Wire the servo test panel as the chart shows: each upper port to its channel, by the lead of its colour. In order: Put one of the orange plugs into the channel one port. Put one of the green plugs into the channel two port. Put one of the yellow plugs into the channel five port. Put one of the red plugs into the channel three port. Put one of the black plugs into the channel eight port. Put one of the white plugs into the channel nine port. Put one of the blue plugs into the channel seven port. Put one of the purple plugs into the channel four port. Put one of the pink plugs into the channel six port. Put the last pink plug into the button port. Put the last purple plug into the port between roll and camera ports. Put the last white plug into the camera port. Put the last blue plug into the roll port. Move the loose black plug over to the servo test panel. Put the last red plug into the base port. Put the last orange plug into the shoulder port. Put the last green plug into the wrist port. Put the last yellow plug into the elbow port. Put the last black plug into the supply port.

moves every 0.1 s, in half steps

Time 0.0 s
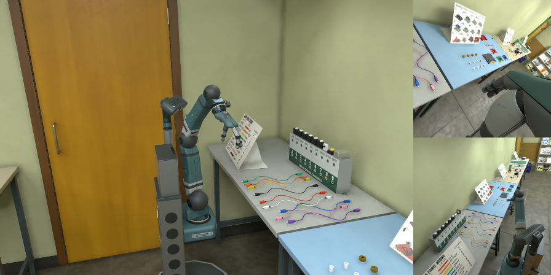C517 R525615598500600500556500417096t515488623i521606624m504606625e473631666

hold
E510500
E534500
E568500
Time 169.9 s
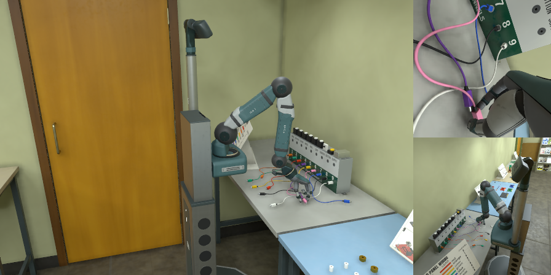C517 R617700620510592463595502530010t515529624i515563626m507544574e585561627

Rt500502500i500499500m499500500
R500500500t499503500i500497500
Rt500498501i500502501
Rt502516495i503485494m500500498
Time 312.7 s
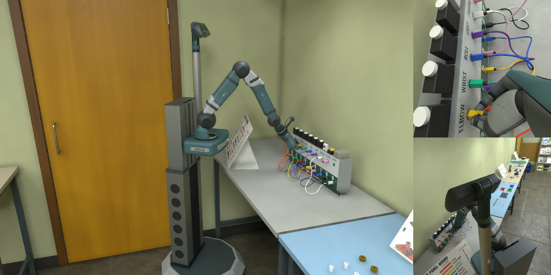C517 R636665725568546557509573432001t514535623i516556625m506546562e548548713

R507502503500500500500t500497500i500503500
Rt500495500i499506500m500500501
Rt501491501i499510500m500501503
R500500498m500499505
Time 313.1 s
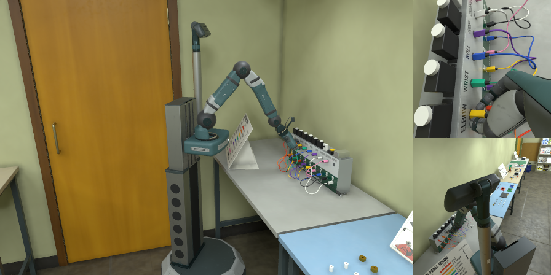C517 R637665726568546557509573432009t514530623i516562625m506546563e548548713

Rt501496501m500498508
R500500498m500499505
hold
Rm500500502
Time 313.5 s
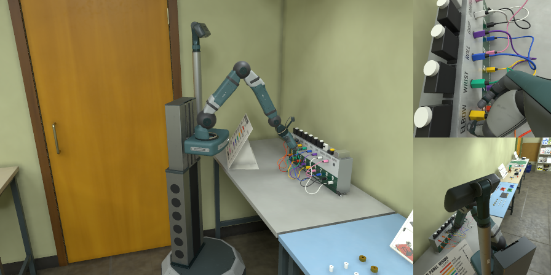C517 R637665726568546557509573432015t515526624i515568625m506544570e548548713

Rm500500502
R498498498t501495500i500506500m500500502
R482492491500502500500i500507500m500500502
R464486482i500507500
R458480479492492499500t500498500
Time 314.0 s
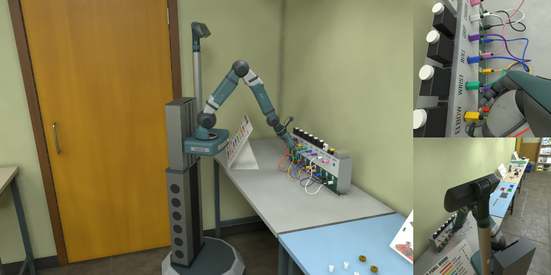C517 R633664724569546557508572432023t515522624i515574625m506544573e545546712

R462476482482478501500i500501500m500499502
R470472491472466501500i500498500
R475468498466456502500m500500501
R480470503464452502500i500498500
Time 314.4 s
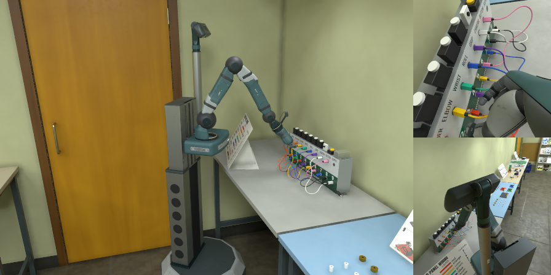C517 R625658721554558561525558423023t515521624i515574625m506543575e536541711

R485470509466450502500
R486470511466450502500
R484468513468450502500
R482468513470454501500
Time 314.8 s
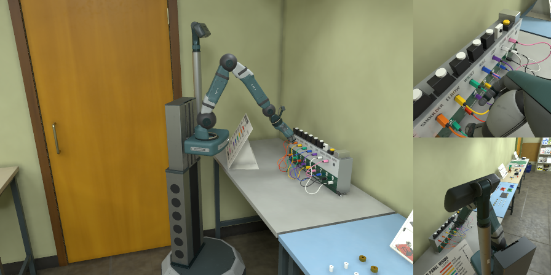C517 R621652723530575559554538425023t515521624i515573625m506544574e529537710

R482468513474458501500
R484470513482470501500
R484476513490482502500
R489486508
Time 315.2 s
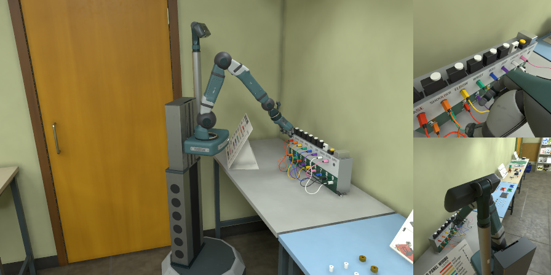C517 R616646725517583553570528435023t515521624i515573625m506544574e522535711

hold
R500500502500500500500
hold
B500500499
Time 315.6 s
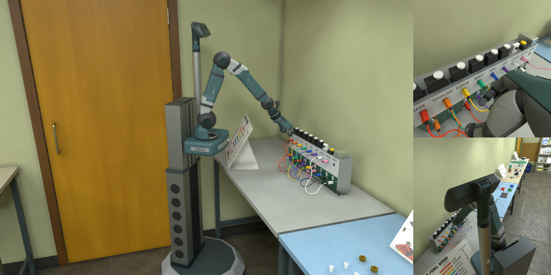C517 R616646726516583553571528435023t515521624i515573625m506544574e521535711

B500500495
B500500486
B500500476
R502500498 B500500466
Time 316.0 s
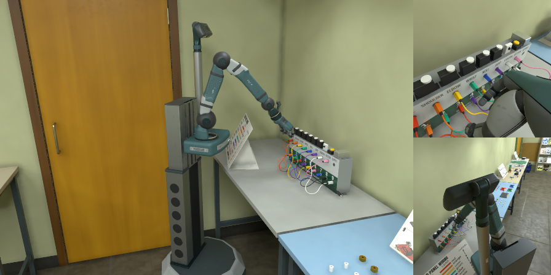C517 R616646719519583552567528432023t515521624i515573625m506544574e521535709

B500500457
R500500498 B500500449
B500500442
R499500498 B500500436
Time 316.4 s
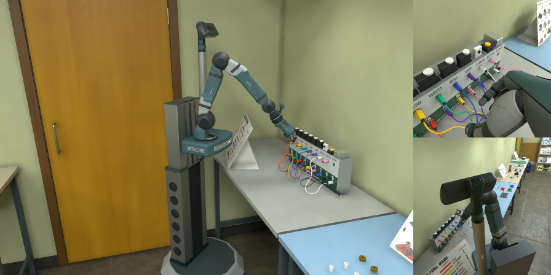C517 R615646697527583548555528421023t515521624i515573625m506544574e520535703

B500500431
B500500426
R499500498 B500500423
B500500421
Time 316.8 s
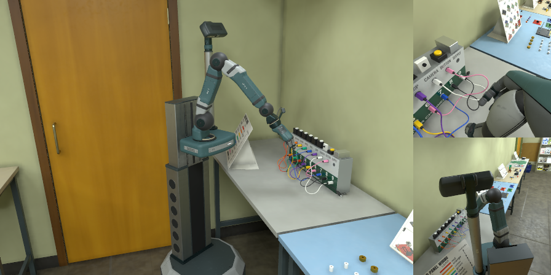C517 R608646667537583541536528411023t515521624i515573625m506544574e516535696

B500500420
B500500420
B500500422
B500500426
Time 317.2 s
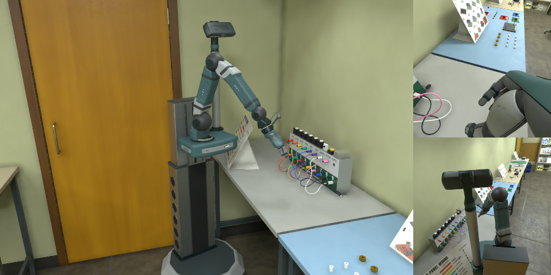C517 R593646639546583531514528405023t515521624i515573625m506544574e511535688

B500500430
B500500435
B500500441
R500500500 B500500448
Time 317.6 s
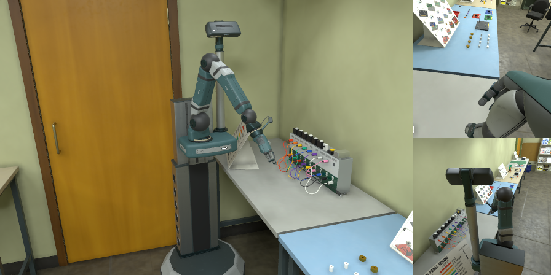C517 R576646619551583521495528404023t515521624i515573625m506544574e505535683

B500500456
B500500465
R500500500 B500500475
B500500484
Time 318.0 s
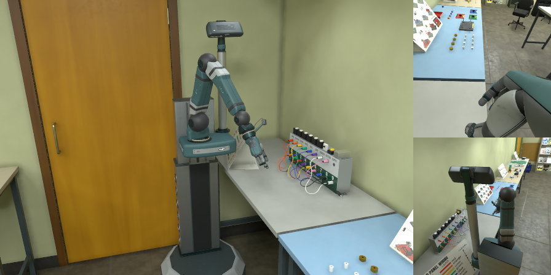C517 R567646610553583516486528405023t515521624i515573625m506544574e501535681

R501500503
B505500499
B515500501
B525500501
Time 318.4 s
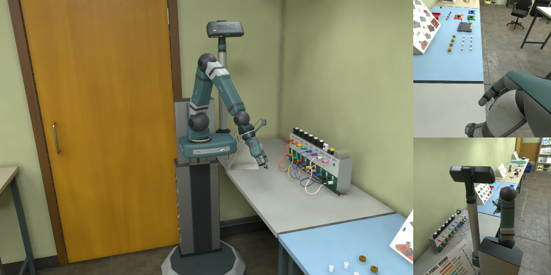C517 R567646607553583516485527405023t515521624i515573625m506544574e502535678

B534500501
R501500498 B543500500
B550500500
B557500500
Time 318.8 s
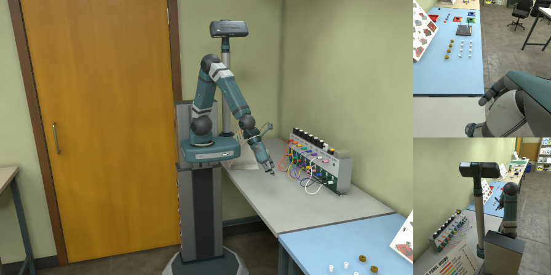C517 R572646587553583516486528405023t515521624i515573625m506544574e506535661

B562500500
B565500500
B567500500
R500500500 B568500500
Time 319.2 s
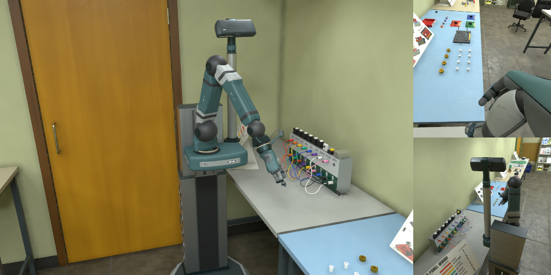C517 R578646559553583516486528405023t515521624i515573625m506544574e512535633

B566500500
B563500500
B558500501
B552500501
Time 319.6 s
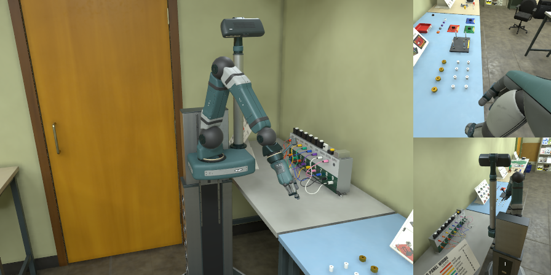C517 R584646533553583516486528405023t515521624i515573625m506544574e518535606

B545500500
B537500500
B528500500
B518500500
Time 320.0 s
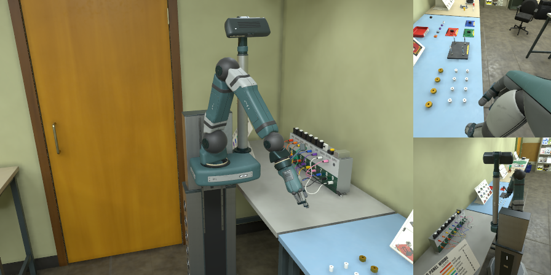C517 R588646518553583516486528405023t515521624i515573625m506544574e522535590

hold
B501500504
B499500513
B500500524
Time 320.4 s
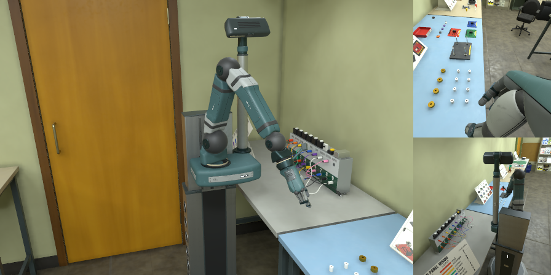C517 R590646520553583518488528405023t515521624i515573625m506544574e523535588

B500500534
R502500501 B500500543
B500500551
B500500558
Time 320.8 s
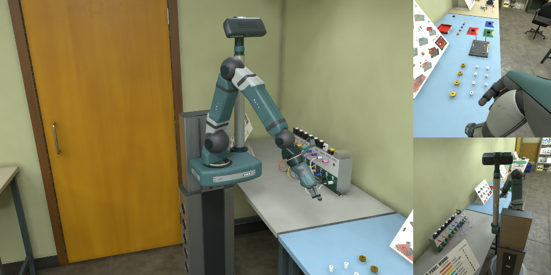C517 R604646533550583525501528404023t515521624i515573625m506544574e527535591

R500500500 B500500565
B500500571
B500500575
R502500501 B500500578
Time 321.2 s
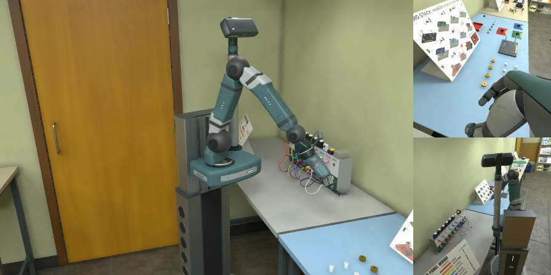C517 R621646557543583535522528407023t515521624i515573625m506544574e533535596

B500500579
B500500580
B500500579
B500500576
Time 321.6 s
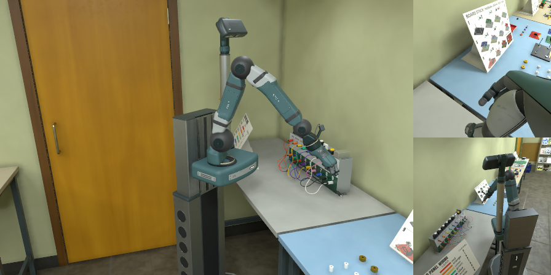C517 R633646587533583544544528415023t515521624i515573625m506544574e538535604

B500500573
B500500568
B500500562
B500500555
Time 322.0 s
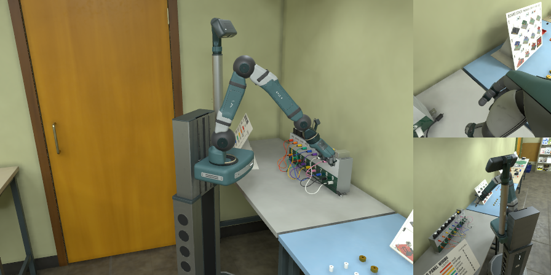C517 R638646613524583550560528425023t515521624i515573625m506544574e541535611

R499500498 B500500547
B500500539
B500500529
B500500519
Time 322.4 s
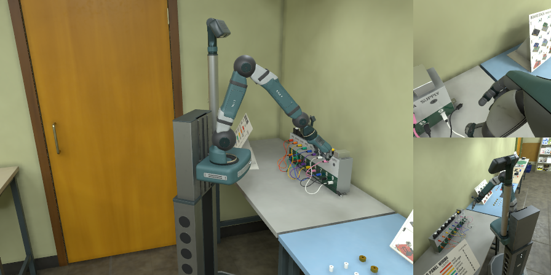C517 R638646627518583552568528432023t515521624i515573625m506544574e542535616

R500500498 B500500509
hold
hold
R512518498498498500500 B500500500
